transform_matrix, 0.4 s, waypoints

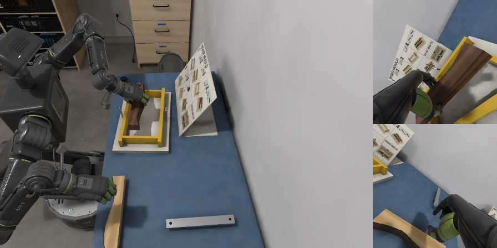R 297 -495 165, 20 -4 -98, 96 -17 21, 16, tips 15 25 124, 15 69 125, 7 43 74, -10 40 66, -21 39 60. L 443 -50 134, 11 36 -92, -97 24 -2, 47, tips 15 -20 124, 24 -83 125, 6 -82 125, -10 -43 56, -22 -41 51. Base. Camera 450 -874 946, 18 61 -77, 97 -24 4
right matrix: 0.170 0.964 0.205 0.297 0.985 -0.166 -0.037 -0.495 -0.002 0.208 -0.978 0.165; gripper: 0.016; thumb: 0.015 0.025 0.124; index: 0.015 0.069 0.125; middle: 0.007 0.043 0.074; ring: -0.010 0.040 0.066; little: -0.021 0.039 0.060
left matrix: -0.212 -0.971 0.113 0.443 -0.901 0.238 0.363 -0.050 -0.380 -0.025 -0.925 0.134; gripper: 0.047; thumb: 0.015 -0.020 0.124; index: 0.024 -0.083 0.125; middle: 0.006 -0.082 0.125; ring: -0.010 -0.043 0.056; little: -0.022 -0.041 0.051
base: 0.000 0.000 0.000

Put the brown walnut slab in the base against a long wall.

right matrix: 0.170 0.964 0.205 0.298 0.985 -0.167 -0.035 -0.496 0.001 0.208 -0.978 0.164; index: 0.015 0.069 0.126; middle: 0.006 0.044 0.074
left matrix: -0.212 -0.971 0.115 0.443 -0.903 0.239 0.356 -0.052 -0.373 -0.029 -0.927 0.101; gripper: 0.032; thumb: 0.016 -0.042 0.119; index: 0.023 -0.072 0.124; middle: 0.006 -0.072 0.123; ring: -0.010 -0.044 0.056; little: -0.021 -0.041 0.052
